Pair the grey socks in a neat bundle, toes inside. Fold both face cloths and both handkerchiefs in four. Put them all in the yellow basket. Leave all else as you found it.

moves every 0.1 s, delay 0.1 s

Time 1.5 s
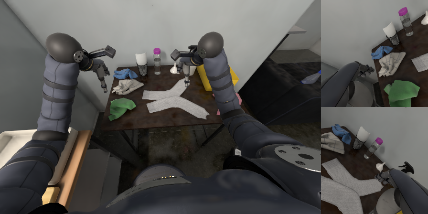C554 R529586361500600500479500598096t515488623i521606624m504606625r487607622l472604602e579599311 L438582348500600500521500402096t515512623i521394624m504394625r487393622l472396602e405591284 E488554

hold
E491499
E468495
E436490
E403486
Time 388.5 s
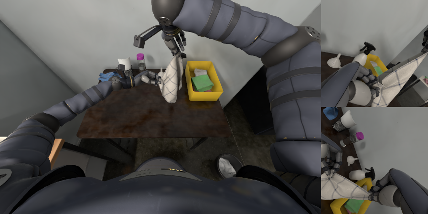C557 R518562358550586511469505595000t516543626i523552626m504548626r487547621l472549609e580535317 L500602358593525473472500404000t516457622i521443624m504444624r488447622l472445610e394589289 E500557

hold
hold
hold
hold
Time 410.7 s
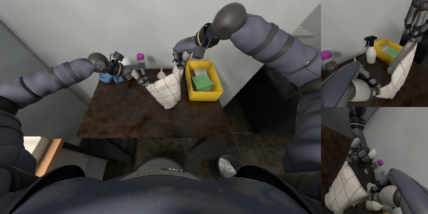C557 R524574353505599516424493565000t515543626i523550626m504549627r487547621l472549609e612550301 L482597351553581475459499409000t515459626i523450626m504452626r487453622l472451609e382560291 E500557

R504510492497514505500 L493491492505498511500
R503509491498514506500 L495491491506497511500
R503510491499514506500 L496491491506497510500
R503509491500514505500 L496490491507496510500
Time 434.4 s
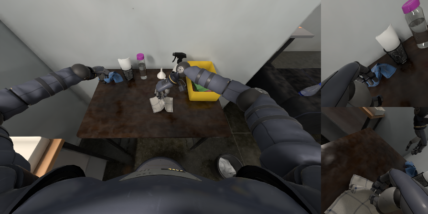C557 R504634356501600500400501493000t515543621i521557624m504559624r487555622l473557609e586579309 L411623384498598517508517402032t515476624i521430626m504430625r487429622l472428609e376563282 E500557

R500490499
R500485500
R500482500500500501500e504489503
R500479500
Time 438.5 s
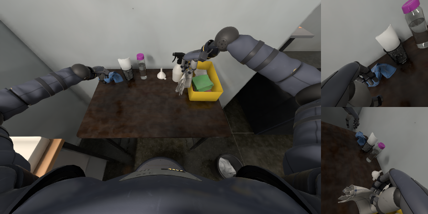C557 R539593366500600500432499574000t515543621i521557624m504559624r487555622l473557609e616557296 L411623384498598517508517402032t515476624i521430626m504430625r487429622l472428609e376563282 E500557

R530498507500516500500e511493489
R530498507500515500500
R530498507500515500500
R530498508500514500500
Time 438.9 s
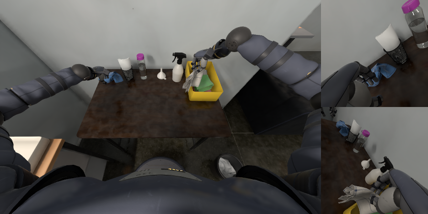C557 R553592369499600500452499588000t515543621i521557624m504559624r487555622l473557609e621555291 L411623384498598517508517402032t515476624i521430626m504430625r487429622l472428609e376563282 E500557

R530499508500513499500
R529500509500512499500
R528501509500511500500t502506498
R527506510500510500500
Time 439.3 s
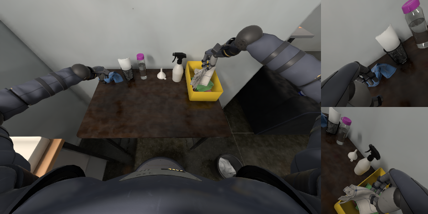C557 R566592373500600500470500595000t515543621i521557624m504559624r487555622l473557609e624554287 L411623384498598517508518402032t515476624i521430626m504430625r487429622l472428609e376563282 E500557

R526512512500509500500
R524518512500507500500
R521521511500506500500
R516519509500505500500
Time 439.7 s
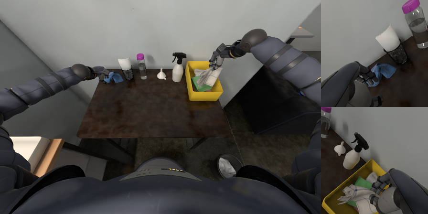C557 R577598378499600500483500598000t515543621i521557624m504559624r487555622l473557609e624557286 L411623384498598517508518402032t515476624i521430626m504430625r487429622l472428609e376563282 E500557

R511514507500503499500e499501501
R506507504
hold
hold
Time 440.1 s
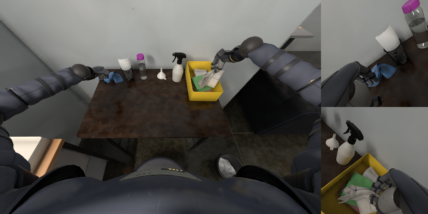C557 R581604381500600500486500599000t515543621i521557624m504559624r487555622l473557609e624557286 L411623384498598517508518402032t515476624i521430626m504430625r487429622l472428609e376563282 E500557

hold
hold
hold
hold
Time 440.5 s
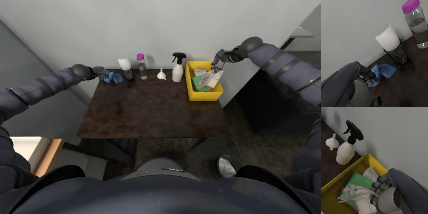C557 R581604381500600500486500599000t515543621i521557624m504559624r487555622l473557609e624557286 L411623384498598517508517402032t515476624i521430626m504430625r487429622l472428609e376563282 E500557

hold
hold
R500503502
R500507504
R499511507
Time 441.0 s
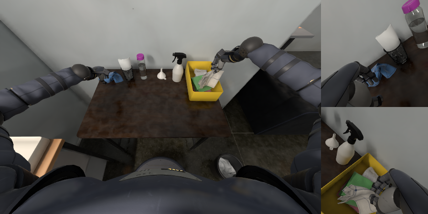C557 R581605382500600500486500599000t515543621i521557624m504559624r487555622l473557609e623558287 L411623384498598517508518402032t515476624i521430626m504430625r487429622l472428609e376563282 E500557

R499513510
R499515511
R499516512
R498516513500500500500
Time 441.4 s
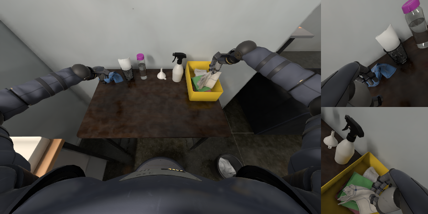C557 R581611386500600500486500599000t515543621i521557624m504559624r487555622l473557609e620561291 L411623384498598517508518402032t515476624i521430626m504430625r487429622l472428609e376563282 E500557

R498515514499500500500
R498515514498500500500
R498515514498500500500
R498514514
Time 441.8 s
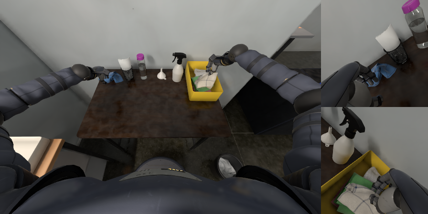C557 R580617391500600498486502599000t515543621i521557624m504559624r487555622l473557609e616563295 L411623384498598517508518402032t515476624i521430626m504430625r487429622l472428609e376563282 E500557

R498514515499500499500
R498514515498500499500
R497513515498500500500
R498512516499501500500
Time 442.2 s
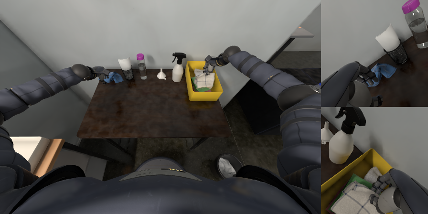C557 R579624399500600494486506599000t515543621i521557624m504559624r487555622l473557609e606566302 L411623384498598517508518402032t515476624i521430626m504430625r487429622l472428609e376563282 E500557

R498512516499501499500
R498511515499500499500
R498510515
R499508512500500500500
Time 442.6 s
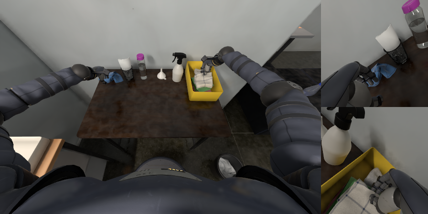C557 R578629405501600492486508599000t515543621i521557624m504559624r487555622l473557609e596568309 L411623384498598517508518402032t515476624i521430626m504430625r487429622l472428609e376563282 E500557

R499505508
R500502504500500500500
hold
hold
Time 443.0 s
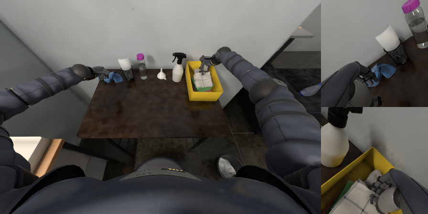C557 R578631408500600492486508599000t515543621i521557624m504559624r487555622l473557609e591569311 L411623384498598517508518402032t515476624i521430626m504430625r487429622l472428609e376563282 E500557

hold
R500500502
R500501503
R499501504
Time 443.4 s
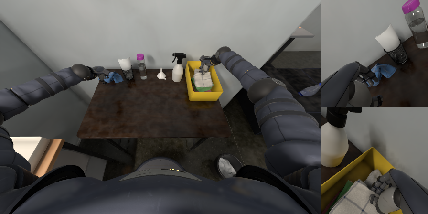C557 R578632409501600492486508599000t515543621i521557624m504559624r487555622l473557609e590569311 L411623384498598517508518402032t515476624i521430626m504430625r487429622l472428609e376563282 E500557

R499501505501500500500
R499501506
R499502506
R499501506501500499500
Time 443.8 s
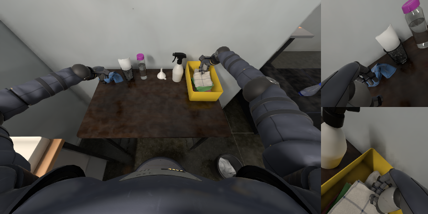C557 R577632412500600492486508599000t515543621i521557624m504559624r487555622l473557609e585569313 L411623384498598517508518402032t515476624i521430626m504430625r487429622l472428609e376563282 E500557

R499501505
R500501504501500500500
R499501503
hold
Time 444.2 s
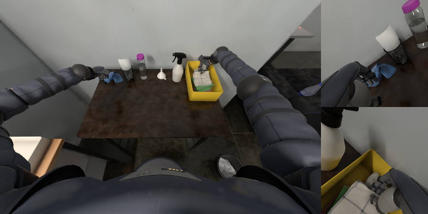C557 R577633414501600494486506599000t515543621i521557624m504559624r487555622l473557609e581568315 L411623384498598517508518402032t515476624i521430626m504430625r487429622l472428609e376563282 E500557

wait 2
Rt502505499i500495499m500498500
R501499500t501497500i500500501m500501500r500504500l499504500
R500498500t500489502i500506501m500505501r500509500l500508500
R500497500t500488503l500508500
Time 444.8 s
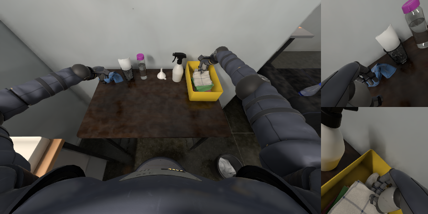C557 R577632414501600494486506599002t515541622i521558625m504559624r487557622l472559609e581568315 L411623384498598517508517402032t515476624i521430626m504430625r487429622l472428609e376563282 E500557

R500497500t500485503i500510501m500508501r500510500l500509500
R500496500t500491501l500507500
R500493499m500504500
R501490499
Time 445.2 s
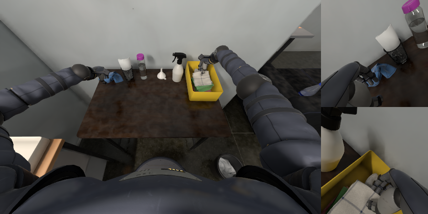C557 R577631414501600494486506599025t515527625i521567626m504567625r487568622l472569609e581568315 L411623384498598517508518402032t515476624i521430626m504430625r487429622l472428609e376563282 E500557

R501486499
R499482498
R500478496
R500475494e520487495
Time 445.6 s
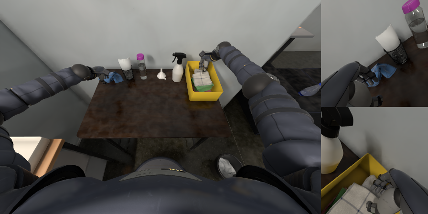C557 R577625413501600494486506599028t515526624i521568626m504568625r487569622l473571609e586566314 L411623384498598517508517402032t515476624i521430626m504430625r487429622l472428609e376563282 E500557

R500474491
R500473488
R501474487
R502477487
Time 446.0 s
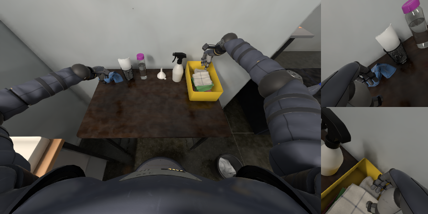C557 R577612409501600494486506599028t515526624i521568626m504568625r487569622l473571609e598559309 L411623384498598517508517402032t515476624i521430626m504430625r487429622l472428609e376563282 E500557

R501483490
R500487494
R500493497
hold
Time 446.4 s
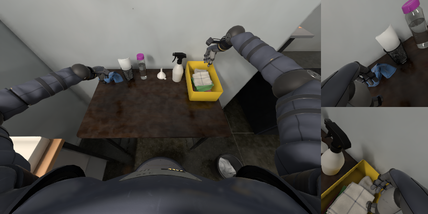C557 R578606405501600494487506599028t515526624i521568626m504568625r487569622l473571609e602557307 L411623384498598517508518402032t515476624i521430626m504430625r487429622l472428609e376563282 E500557

hold
hold
R500499496502497502500 L499500501t500501500i500499500m500499500r500499500l500498500
R499498492504494504500 L497501501501499500500
R500498488505491506500 L496501502502497500500
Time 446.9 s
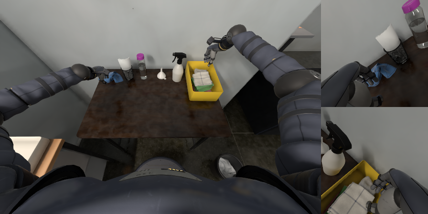C557 R578605404499600496483504599028t515526624i521568626m504568625r487569622l473571609e606558304 L411623384498598518509518402032t515477624i521429626m504429625r487429622l472427609e376563282 E500557

R499498485506488508500 L495501503502497500500
R498498483507487510500 L494501504503497500500
R497498482507487511500 L493501504503496500500
R496498482506488511500 L493502503503496500500
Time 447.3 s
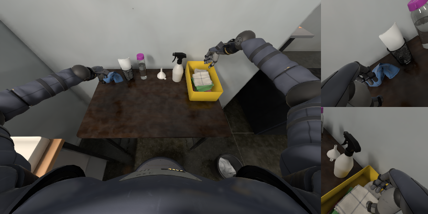C557 R576604397487599505466491594028t515526624i521568626m504568625r487569622l473571609e615563296 L409623386497598521513521403033t515477624i521429626m504429625r487428622l472426609e376564282 E500557

R495499482505488511500 L493502503503496501500
R494499483504489511500e510509486 L493502504503496501500
R494500484504490510500e508508487 L494502504502497500500e501500503
R494500485503491510500 L494501503502497500500
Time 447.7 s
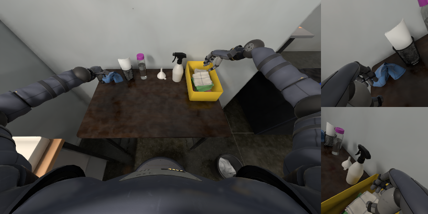C557 R573603390470595509453477585028t515526624i521568626m504568625r487569622l473571609e620567289 L405624388495597525519525405033t515477624i521429626m504429625r487428622l472426609e376565282 E500557

R493500485502492511500 L493501503503496501500
R492500486501493511500 L493502503503496501500
R492500487500494510500 L494502504502497501500
R492501487499496510500 L494501504502497501500
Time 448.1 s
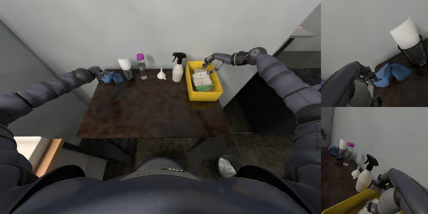C557 R570603384456589508448468579028t515526624i521568626m504568625r487569622l473571609e621571286 L403625389493596528523529407033t515477624i521429626m504429625r487428622l472426609e377566282 E500557

R491501487498497510500t500498500i500502499m500502500r500502500l500502500 L494501503503497500500
R491501488497497510500 L494502503503497500500
R490501489497498509500t500498500i500502500 L493502503502496501500
R489502490496499509500 L494501503502497501500
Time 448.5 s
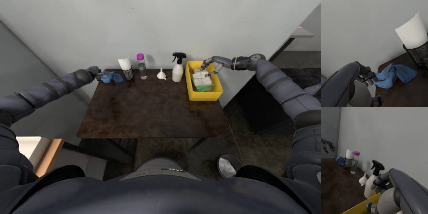C557 R565603378443582503449462577030t515524624i521569625m504570625r487570622l473572609e621575283 L400625391491595531527532409033t515477624i521429626m504429625r487428622l472426609e377568282 E500557

R488502490495499509500 L495501503502497501500
R486503489494499510500 L495501503502497501500
R486503490493500510500 L494502504503497501500
R485503490493500509500 L494502503503497501500
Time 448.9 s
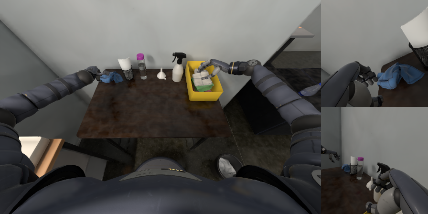C557 R559604373430571495454461580032t515524624i521571626m504570625r487571622l473573609e621580280 L397626393488593534532536412033t515477624i521429626m504429625r487428622l472426609e378569283 E500557

R483504490492500509500e499505497 L495501503502497501500
R483505490491501509500e499505498 L494501503502497501500
R482505491491501509500e498507497 L494501503502497501500
R481506491490502509500 L495501503502497501500
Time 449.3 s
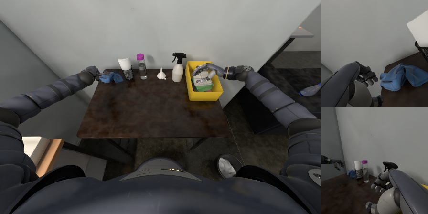C557 R551605368421560488460465585032t515524624i521571626m504570625r487571622l473573609e620583279 L394627394485592537535540415033t515477624i521429626m504429625r487428622l472426609e379571284 E500557

R480506492490502509500 L495502503502498501500
R479506492489502509500 L495502503502498501500
R478506492487503510500 L495501503502497501500
R478507492486503509500 L495501503502497501500
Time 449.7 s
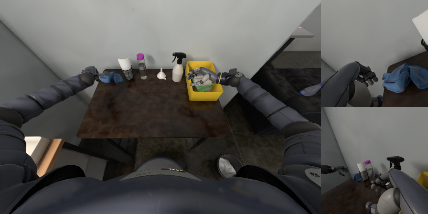C557 R541607365413546482468475591032t515524624i521571626m504570625r487571622l473573609e619587278 L392627396482591539538542418033t515477624i521429626m504429625r487428622l472426609e380572285 E500557

R478507493486503509500 L495501503502497501500
R478507493486504509500 L495501503502498501500
R479508494487504508500 L496501502502498501500
R483505496489503506500e494509499 L497500501
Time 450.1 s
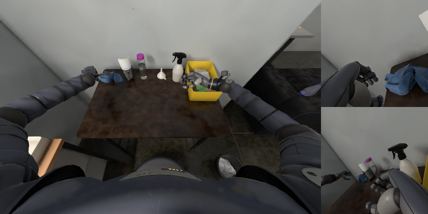C557 R533609362407531478474489596032t515524624i521571626m504570625r487571622l473573609e617589277 L390628397480589540540545420033t515477624i521429626m504429625r487428622l472426609e381573285 E500557

R488504497491502505500 L498501501501499500500
R494502498
hold
L500499500
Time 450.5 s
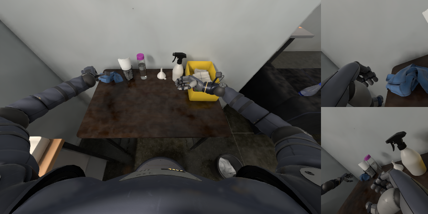C557 R527611360405521478478500597032t515524624i521571626m504570625r487571622l473573609e615592277 L389628398479588542541547422033t515477624i521429626m504429625r487428622l472426609e382574285 E500557

hold
hold
L504499502498501499500
L510498504497503498500
L516498506495505497500
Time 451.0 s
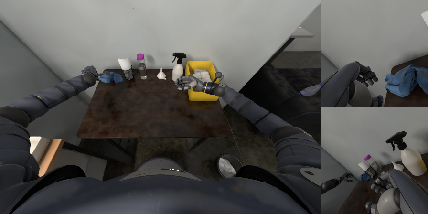C557 R527611360405521478478500597032t515524624i521571626m504570625r487571622l473573609e615592277 L391628398481590540540544420033t515477624i521429626m504429625r487428622l472426609e382573286 E500557

L520498508493506496500e506492512
L522498510493506496500e508491515
L522499511493506496500
L522499511493506496500
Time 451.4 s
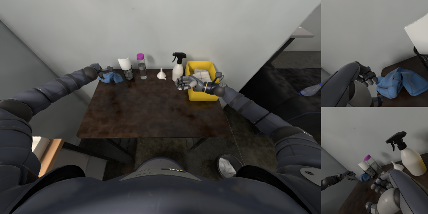C557 R527611360405521478478500597032t515524624i521571626m504570625r487571622l473573609e615592277 L399627402489594533536534413033t515477624i521429626m504429625r487428622l472426609e384571290 E500557

L520499512493505496500
L519500512493504497500
L519502512493504497500
L518507513494504497500
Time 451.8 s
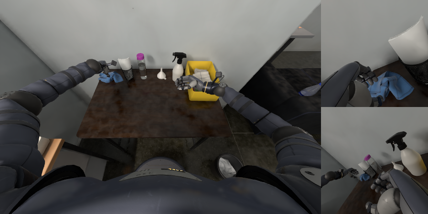C557 R527611360405521478478500597032t515524624i521571626m504570625r487571622l473573609e615592277 L410628407497598521530521407033t515477624i521429626m504429625r487428622l472426609e392569299 E500557

L516511513495504497500
L514515512495503498500
L512516512496502498500
L509514510497502499500
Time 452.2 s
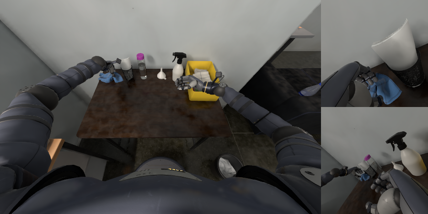C557 R527611360405521478478500597032t515524624i521571626m504570625r487571622l473573609e615592277 L416634413502599514526513404033t515477624i521429626m504429625r487428622l472426609e403571306 E500557

L506511507497501500500
L503506504
L501502501500500500500
hold
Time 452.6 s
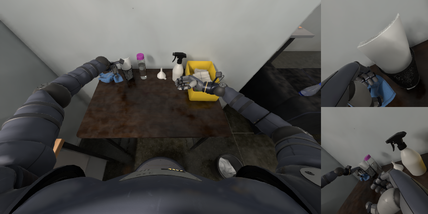C557 R527611360405521478478500597032t515524624i521571626m504570625r487571622l473573609e615592277 L418637415502599511525510404033t515477624i521429626m504429625r487428622l472426609e408572309 E500557

hold
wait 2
L500501500
L500504500
L501507501499500499500
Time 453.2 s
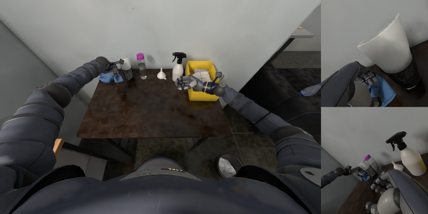C557 R527611360405521478478500597032t515524624i521571626m504570625r487571622l473573609e615592277 L418638415502599511525510404033t515477624i521429626m504429625r487428622l472426609e408572309 E500557

L502509502
L502510502
L501511502499501500500
L501510502
